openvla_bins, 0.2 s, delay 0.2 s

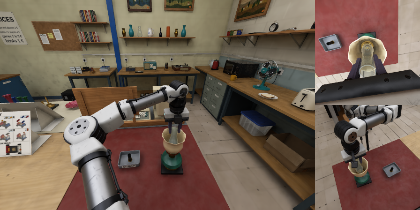R 87 129 577, 0 87 49, 99 -5 10, 35. Base. Camera 1497, 0 -87 -49

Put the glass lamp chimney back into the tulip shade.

128 130 129 128 128 128 73 128 128 128
